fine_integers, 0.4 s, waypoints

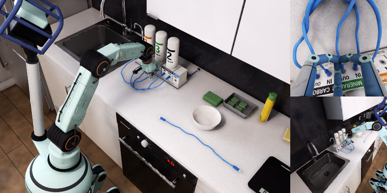R 581 154 961, 28 11 -95, 52 82 25, 0, tips 0 -7 133, 8 7 134, -6 0 132. Base. Camera -201 -886 2080, 41 58 -71, 81 -58 0
58116,15408,96083,8451,27638,2750,0,0,-667,13280,774,700,13386,-646,45,13200,0,0,0

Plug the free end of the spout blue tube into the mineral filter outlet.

58558,15339,96083,8402,27628,2727,0,0,319,12510,-657,-376,12089,706,-355,12105,-18,0,8
